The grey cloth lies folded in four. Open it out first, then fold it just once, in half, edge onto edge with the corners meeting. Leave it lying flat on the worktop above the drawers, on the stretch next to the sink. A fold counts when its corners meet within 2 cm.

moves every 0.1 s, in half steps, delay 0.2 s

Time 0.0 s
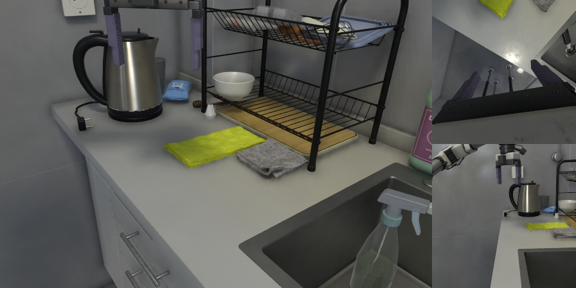C527 R481531381500600500599500485110e394494369

hold
R512514508500490500500
R531534518500476500500
R546550528500468500500
R550554530500464500500
R550552530500464500500
R548552529500464500500
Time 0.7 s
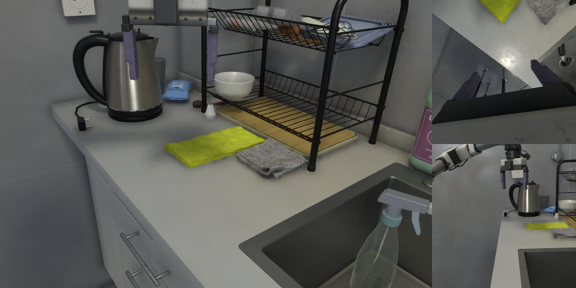C527 R488539385500600500600500502110e398496371

R550552530500464500500e546514511
R550552530501462498460e547512509
R554554535503466499460e554518509
R560558539501470498460e560528510
R567562544500474500500
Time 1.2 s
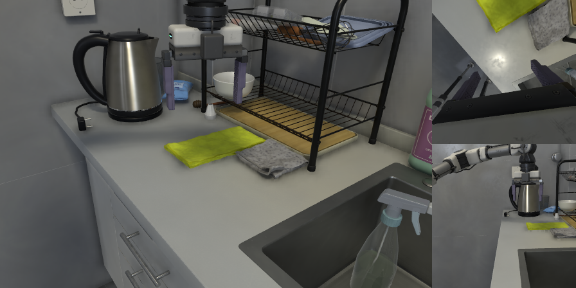C527 R500552393500600499594500534110e411500374

R569564545500476500460
R570564546501478498460
R572564547501478498500
R554548535503484499500
R525524516503492499500
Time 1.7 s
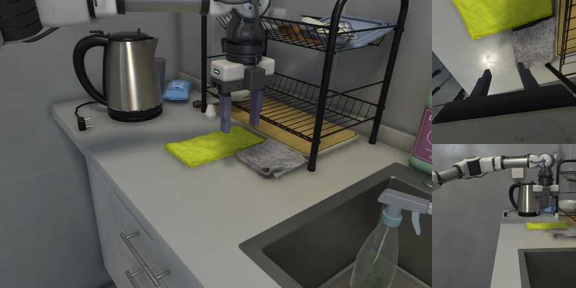C527 R517569404500600499584501555050e429510376

R505502503
R500498500
hold
R510518514500504500500
R524546532500510500500e538530493
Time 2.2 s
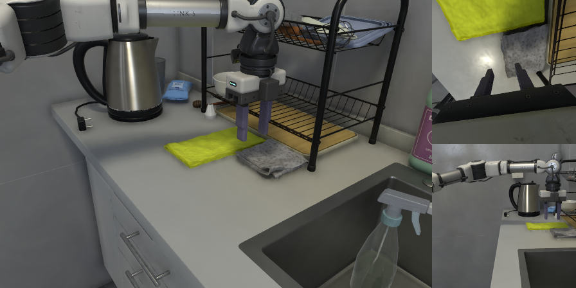C527 R522573407500600500580500559046e438514376

R527566532500510500500e540536493
R517566518
R504544505501502498500
hold
hold
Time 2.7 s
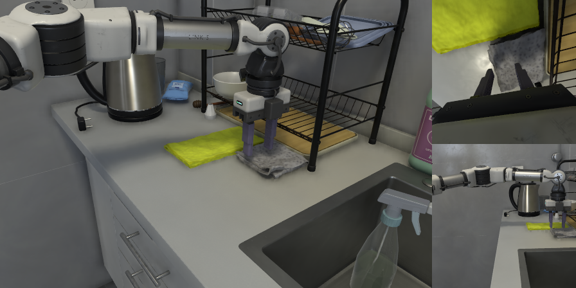C527 R527586413500600500583500555046e445521375

hold
hold
R500502500
R500508500
R500510500
R500510500
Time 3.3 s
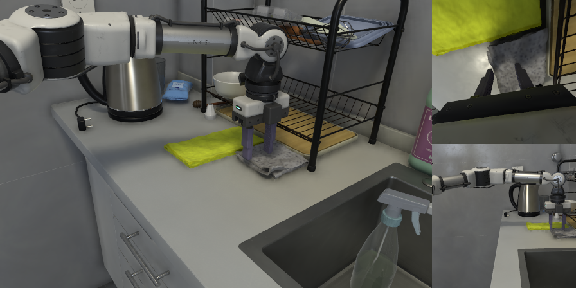C527 R526587413500600500584499555046e444522375

R500510500
R498512499
R498512499
R500510500
R500510500
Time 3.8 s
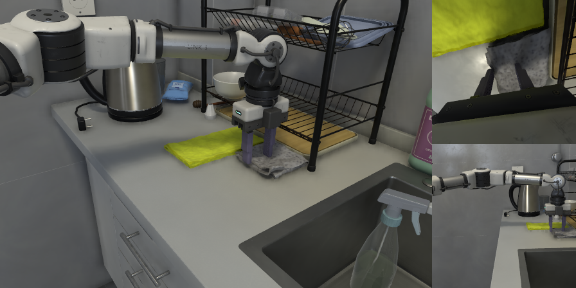C527 R526589413500600500584499555046e444524376

R500500500
hold
hold
hold
hold
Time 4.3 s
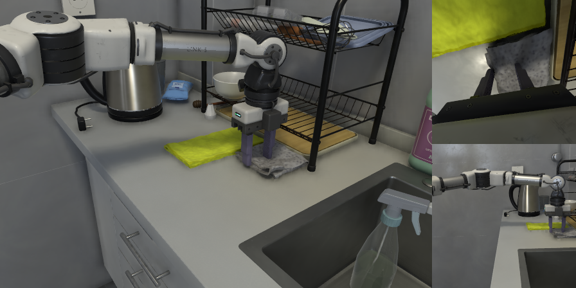C527 R526590413501600500584499555046e444524376

hold
R500500500499500502490
R501500498499500502490
R500502500500500500490
hold
R499500502500500500490
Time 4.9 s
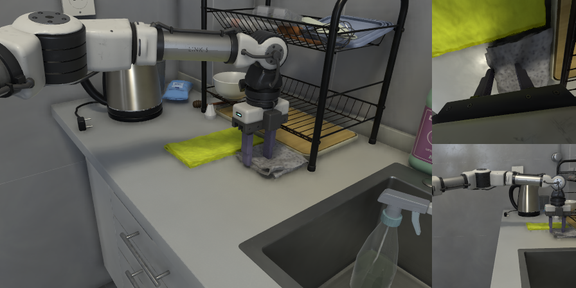C527 R526590413500600500584500555044e444524375

R500500500500500500490
R500500500500500500490
R500500500500500500490
R500502500500500500490
R500498500500500500490
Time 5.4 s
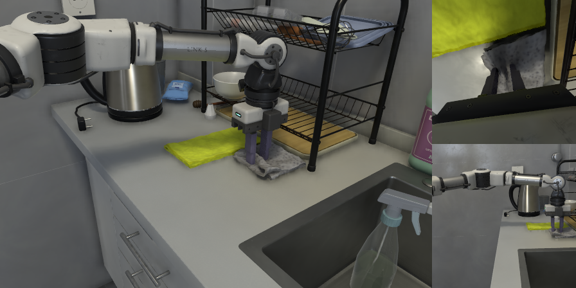C527 R526590413500600500584500555022e444524376

R498478499499500502492
R500454500499500502494
R500442500
R500444500
R499464502
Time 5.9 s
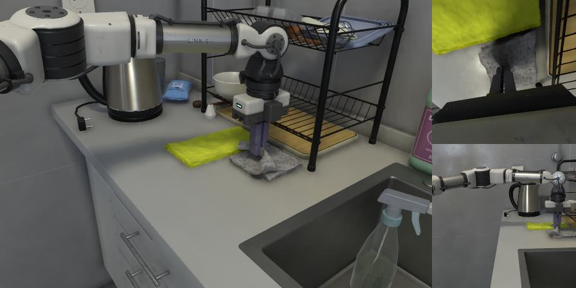C527 R526584413500600500584500555004e444523375

hold
hold
hold
R491460492e489468498
R479420484
R470398476
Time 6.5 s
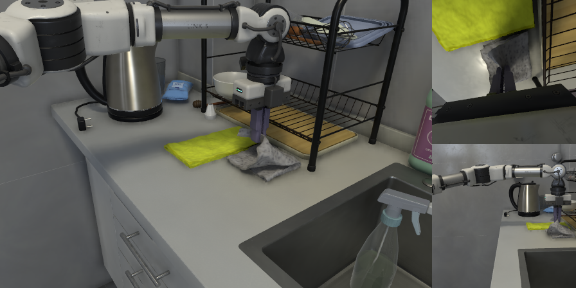C527 R526578413500600500584500555004e444519375

R465406465500498500500
R457420448
R448430433499498502500e431444496
R442438420499498502500
R441444414499496502500e428466496
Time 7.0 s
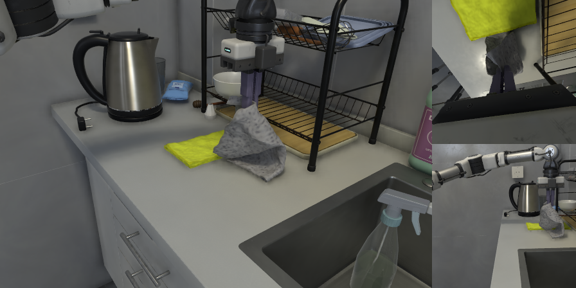C527 R519557405500600500583500556004e434506375

R440448413e431486500
R440448416e437482495
R440448416497498501500e439470487
R440448413497496501500e443470485
R440450413e449494493
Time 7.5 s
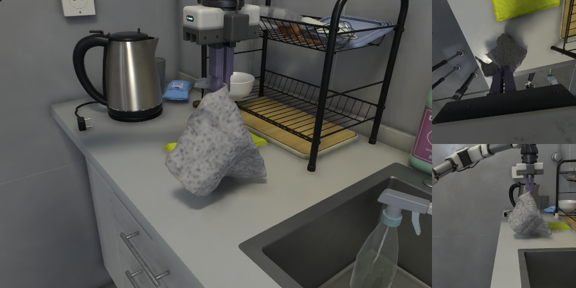C527 R504542384500600501582500557004e415497373

R438454415498498503500e456500495
R436470423493498510500
R433490430486498517500
R432510439481498526500
R432526446478498531500
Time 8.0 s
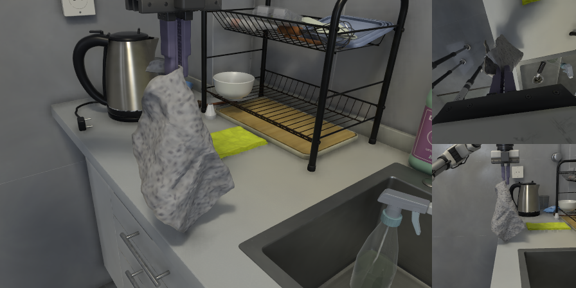C527 R490530364499600500581501559004e402493370

R440544456477500532500
R452560464476500530500e499520509
R469584478479500525500e507522512
R485602490485500519500e515534517
R495612497487500516500e525548524
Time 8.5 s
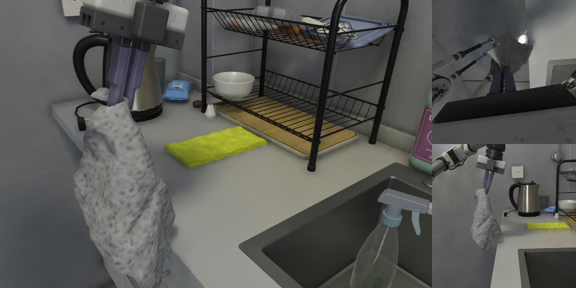C527 R474536349476596483577529557004e399496371

R503612502489500514500
R516604515493500510500
R534592532
R556568550504500493500
R570544565511500483500
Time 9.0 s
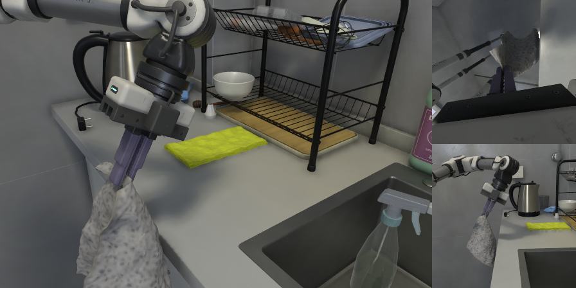C527 R471563348461588471570548552004e406508376

R579528573517500478500
R581522577517500478500e532508502
R579520577517500478495e533506500
R575516579517500478500e531510501
R570512579516500479500e526510500
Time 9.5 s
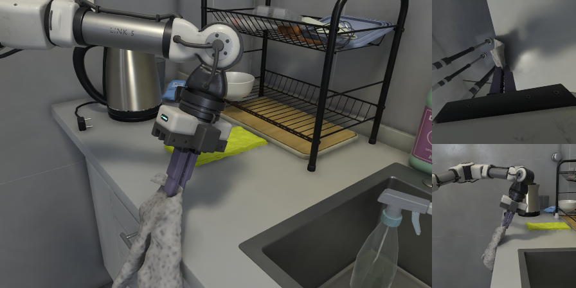C527 R487578363470593478574538555004e416515379

R568510580513500480500e529508500
R566510578513500480500
R565508580515500481500
R566508578515500481500
R565510576515500481500
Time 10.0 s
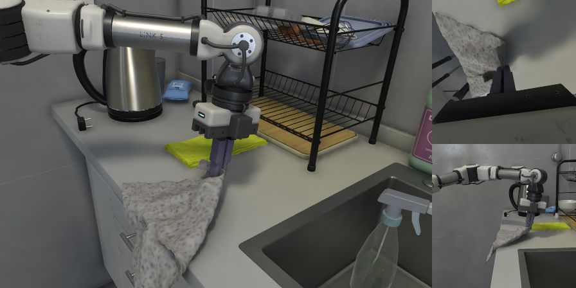C527 R506582385487599490579516559003e424518379

R560522562510500485500
R549530546
R529524526
R512506510
hold
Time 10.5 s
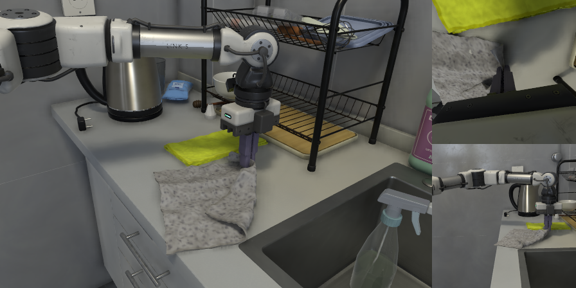C527 R521588402499600499580502560003e435525378

hold
R500500500
hold
R500500500501500498527
R501500498
hold
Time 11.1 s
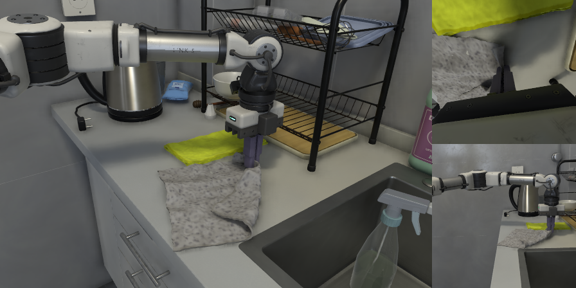C527 R522589403499600499580501560003e436525378

hold
R509498508
R524498518
R527484520500508500500
R518460512501520498500
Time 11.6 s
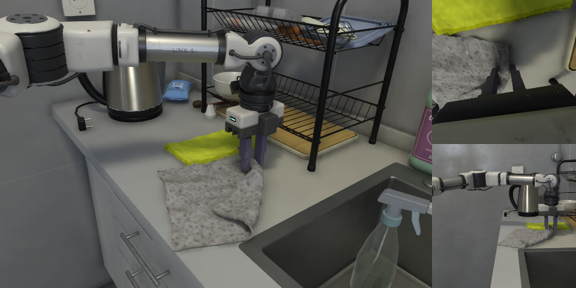C527 R523588404500600500580500560030e437525378

R502440501501532498540
R487438491502538501540
R473446480502538501540e466466504
R460460469500538500540e451472509
R452470464500538500540e441478510
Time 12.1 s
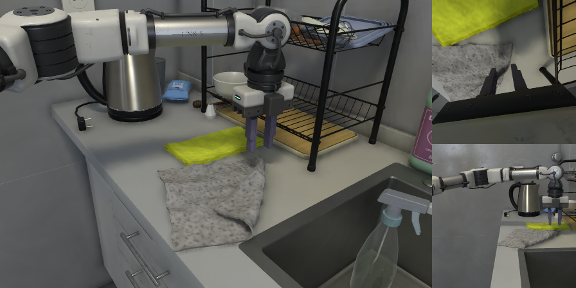C527 R526578406500600500590500543037e440522377

R450474463499540502540
R450474460499540502530
R450474460499540502500
R450474460500538500500
R451474461497538501500e448484500
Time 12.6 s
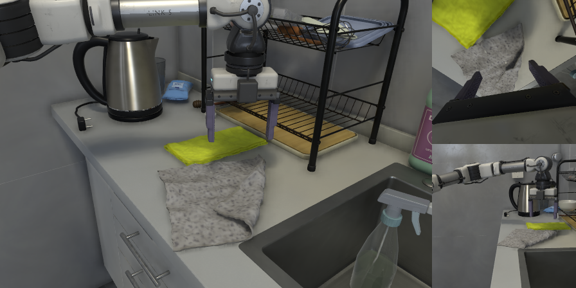C527 R514570397500600501600500509109e426516378

R450474460499538502500
R450474460499540502500
R460480469500530500500
R481490485500516500500
R495498497499504502500
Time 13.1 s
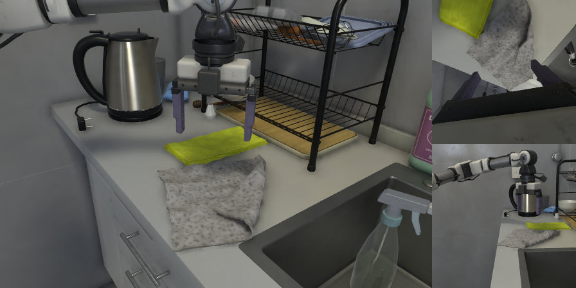C527 R501563386500600501597500474110e412513378

hold
hold
R498546492498498499460
R494590484498498499460e490542508
R492612483497500501460e490548508
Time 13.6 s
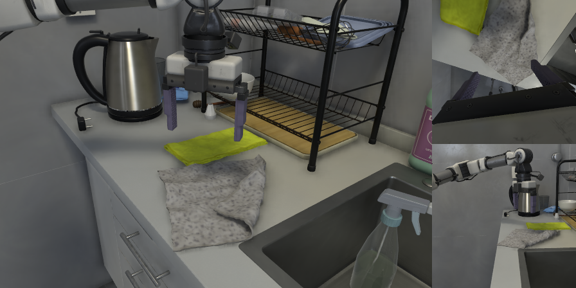C527 R499561384500600501595500467110e409513378

R493600486499500502500
R496582488500500500460
R499562494500498500460
R500536500500500500471
R500514500500500500500
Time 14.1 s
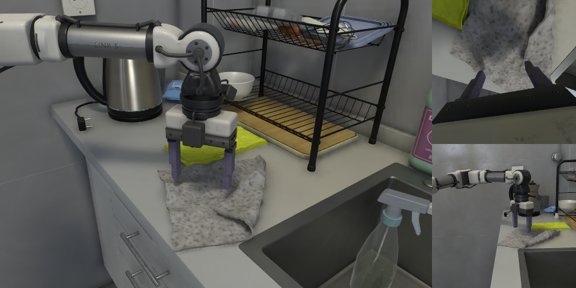C527 R498583381500600499595500468086e407524380

hold
hold
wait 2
R500502500
R500506500
R500508500
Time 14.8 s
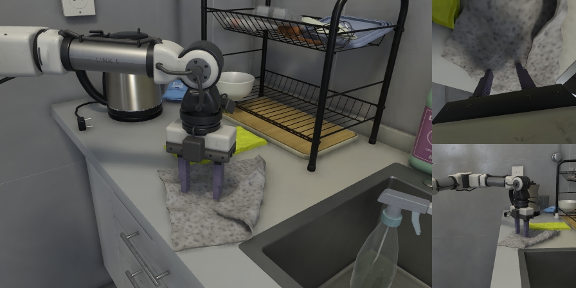C527 R497590381500600499595500468050e407527380

R500510500
R500510500
R500512500
R500512500
R500500500
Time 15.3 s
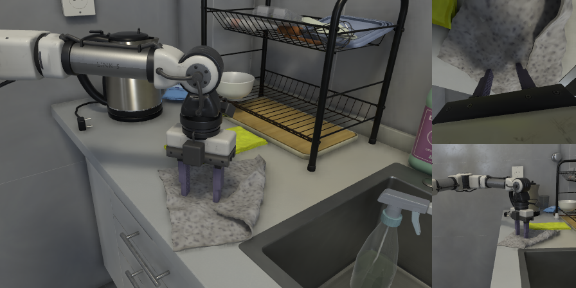C527 R497592381500600500595500468050e407528380

hold
hold
hold
hold
hold
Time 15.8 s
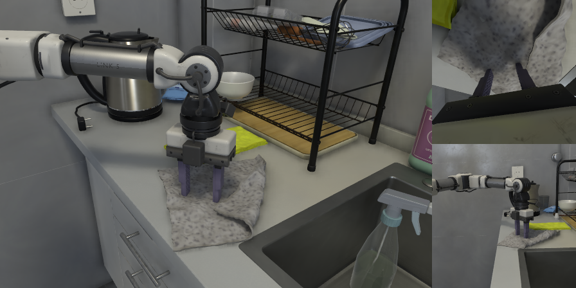C527 R497592381500600500595500468050e407528380

R502500497500494500500
R510502492501484498500
R517502489501474498500
R519502489500468500500
R519502489500468500500
R519502486500468500500
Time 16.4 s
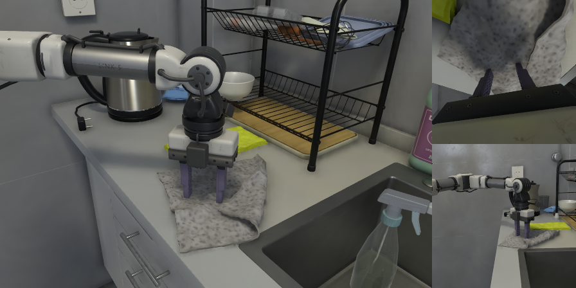C527 R499592379501600500598499478050e409528380

R515502488500474500500
R509502494500486500500
hold
hold
R506498502500500500500
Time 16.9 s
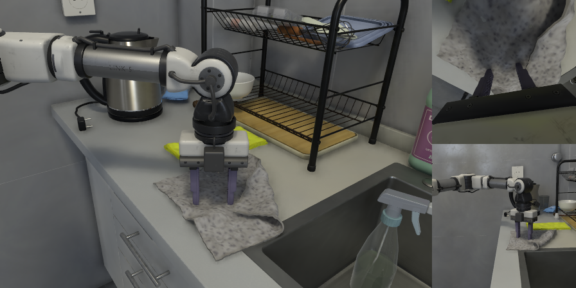C527 R503592377500600500600500501050e413529380

R513494501
R531494501
R547496502
R555498500e557492496
R557498501
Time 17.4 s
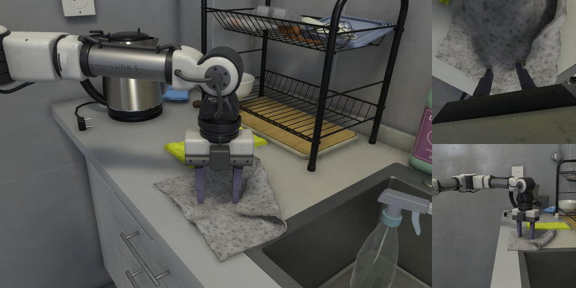C527 R506591377500600500600500502050e416529380

R555496500
R555498500
R557496501
R555490500
R549464501501512498500
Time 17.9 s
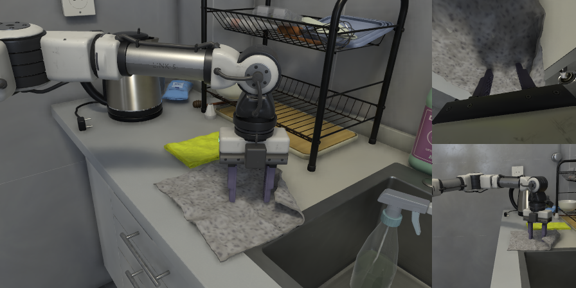C527 R519590377500600500600500502050e430528379

R540438500501526498540e539466487
R518432498500536500540
R494442494500538500540
R472456491500538500540
R457464489500538500540
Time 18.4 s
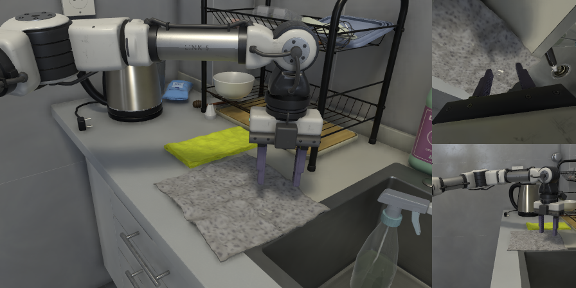C527 R531581377500600500599500490050e441524377

R450470489500538500530
R450472489500540500500e452480507
R453472488500540500500e456480505
R451470487499538502500
R451470487499538502500
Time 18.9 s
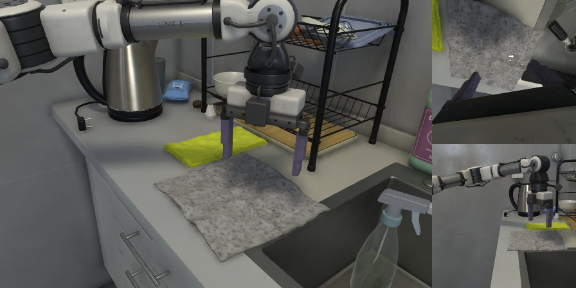C527 R523571375501600500590499457110e431520378

R450470489499538502500
R453470488500538500500
R454474489500536500500
R471484493500522500500
R489494498499508502500
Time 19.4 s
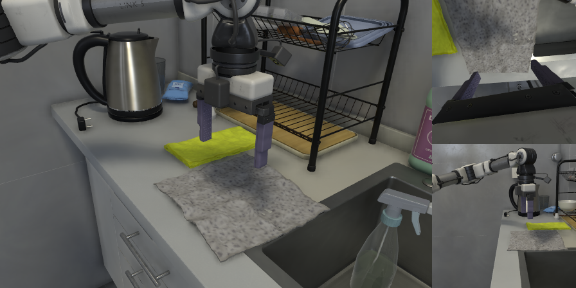C527 R509562371500600500567500426110e420517379

hold
hold
R528528490500502500460e526506500
R555554481500504500460e552520500
R573570476498506499460e568530499
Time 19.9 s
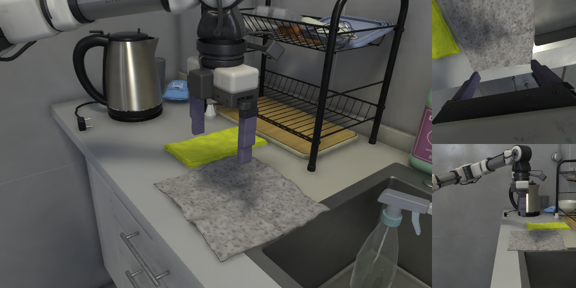C527 R505560370500600500559500419110e417517379

R572570477498506499460
R570568476499506497460
R566566479499504497460
R549562484498504499464
R530554491e528524494
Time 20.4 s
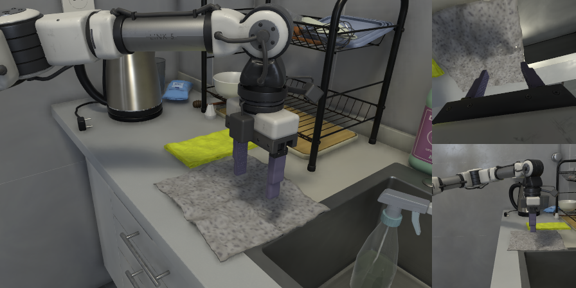C527 R522576365500600499555499417070e432525379

R512548496e508516498
R503540499
R500524500
hold
hold
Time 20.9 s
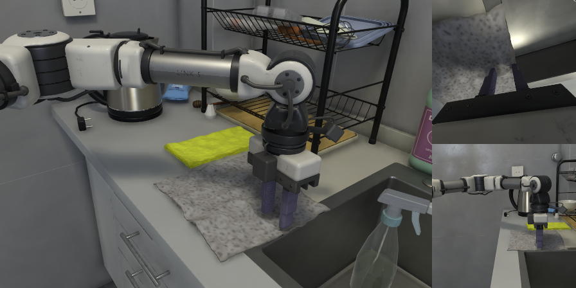C527 R529590363501600498554498416034e439531377

hold
R499502502
R499504502
R500506500
R500506500
R500506500
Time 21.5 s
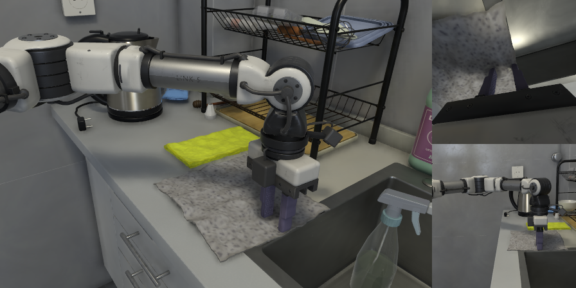C527 R529591363501600498554498416034e439532378

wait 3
R498506503500500500490
R495506508500500500490
R492506512500500500490
R492506512500500500490
R493506510500500500490
R493506510500500500490
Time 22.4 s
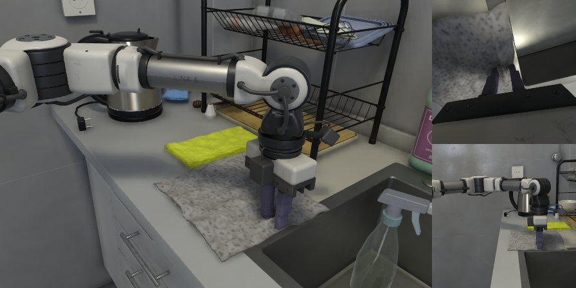C527 R528592364501600498554498416024e438532378

R494506506502500501490
R496506502502500501493
R498506499499500502493
R500502500
R497484505493500496495
